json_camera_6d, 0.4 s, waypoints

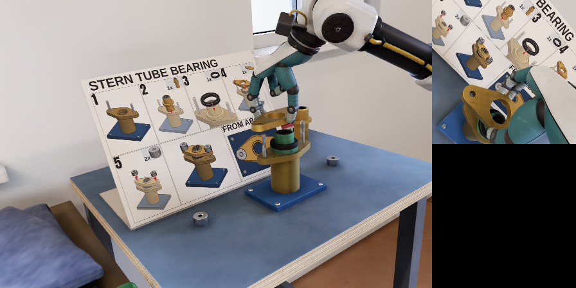R 111 -57 729, 9 94 34, -73 -17 66, 52, tips 15 12 125, 24 79 125, 6 79 125, -10 42 56, -22 42 51. Base. Camera 383, -9 -93 -34
{"arm": {"position": [0.111, -0.057, 0.729], "rotation": [-0.679, 0.308, -0.666, -0.728, -0.167, 0.665], "gripper": 0.052, "thumb": [0.015, 0.012, 0.125], "index": [0.024, 0.079, 0.125], "middle": [0.006, 0.079, 0.125], "ring": [-0.010, 0.042, 0.056], "little": [-0.022, 0.042, 0.051]}, "base": [0.000, 0.000, 0.000]}

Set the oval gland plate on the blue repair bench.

{"arm": {"position": [0.060, -0.036, 0.683], "rotation": [-0.273, 0.353, -0.895, -0.958, -0.008, 0.288], "gripper": 0.037, "thumb": [0.017, 0.039, 0.120], "index": [0.023, 0.066, 0.123], "middle": [0.006, 0.065, 0.121], "ring": [-0.010, 0.042, 0.056], "little": [-0.021, 0.041, 0.052]}, "base": [0.000, 0.000, 0.000]}
